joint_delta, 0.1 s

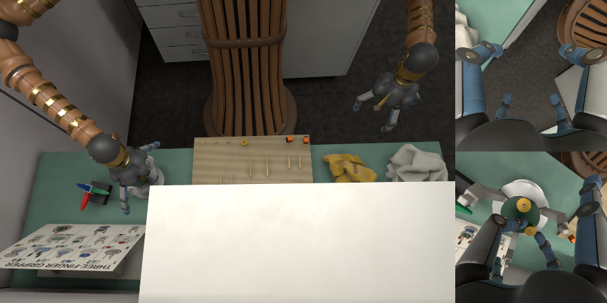R joints 64 85 -115 109 76 -68 -22, 594 -359 135, 1 0 -100, 31 95 0, 28, tips 0 -24 178, 127 0 172, 0 24 178, -134 0 167. L joints -59 -55 67 130 50 -97 104, 341 499 109, 0 0 -100, -1 -100 0, 150, tips 0 85 179, 85 0 179, 0 -84 179, -84 0 179. Torso joints 498. Base. Camera 861 50 1125, -33 -10 -94, -1 99 -10

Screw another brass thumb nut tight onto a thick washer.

R490517485497514521269501t500500500i514500489m500500500r490500493 L500500499499499501500501t500500500i500500500m500500500r500500500 T501 B500500500
